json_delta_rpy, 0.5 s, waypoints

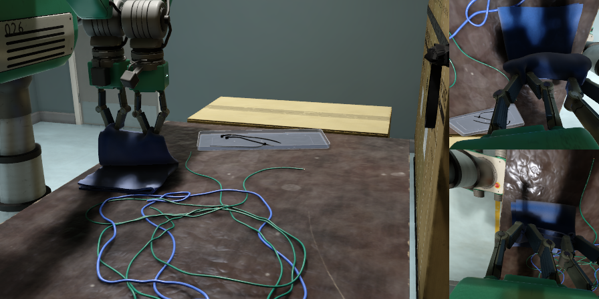R 318 -53 102, 0 0 -100, 100 -1 0, 8. L 408 -61 101, -1 0 -100, -98 -21 1, 9. Base. Camera 858 -977 396, -29 90 -32, 95 30 -2

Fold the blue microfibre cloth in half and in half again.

{"right": {"position": {"x": -0.1, "y": -24.4, "z": -34.2}, "rotation": {"roll": 0.1, "pitch": 0.3, "yaw": 0.0}, "grip": 0.04}, "left": {"position": {"x": 3.2, "y": -25.9, "z": -33.3}, "rotation": {"roll": -0.2, "pitch": -0.5, "yaw": 0.2}, "grip": 0.04}, "base": {"forward": 0.0, "left": 0.1, "turn_left": 0.0}}
